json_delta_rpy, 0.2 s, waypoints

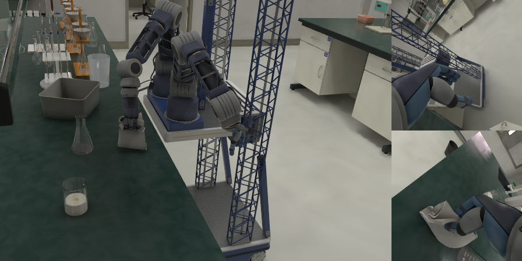R 464 346 963, -3 -20 -98, 16 97 -21, 8, tips 11 19 105, 16 39 104, 3 40 105, -11 39 103. L 178 644 1003, 0 0 -100, 72 69 0, 50, tips 13 -8 104, 18 -70 106, 3 -71 105, -11 -71 102. Camera 726 1671 1641, -32 -83 -45, -94 33 7

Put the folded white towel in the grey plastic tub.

{"right": {"position": {"x": 13.0, "y": -31.0, "z": 39.7}, "rotation": {"roll": -0.1, "pitch": 0.1, "yaw": -1.8}, "grip": 0.00, "thumb": {"thumb_x": 7.2, "thumb_y": 45.2, "thumb_z": -24.0}, "index": {"index_x": -0.9, "index_y": -23.9, "index_z": -14.9}, "middle": {"middle_x": 2.0, "middle_y": -13.4, "middle_z": -8.0}, "ring": {"ring_x": 0.2, "ring_y": -0.7, "ring_z": -0.3}}, "left": {"position": {"x": -0.2, "y": 0.1, "z": 0.0}, "thumb": {"thumb_x": 0.3, "thumb_y": 0.0, "thumb_z": 0.0}, "index": {"index_x": 0.0, "index_y": 0.1, "index_z": -0.2}, "middle": {"middle_x": 0.0, "middle_y": -0.3, "middle_z": -0.1}, "ring": {"ring_x": 0.0, "ring_y": 0.3, "ring_z": -0.2}}}
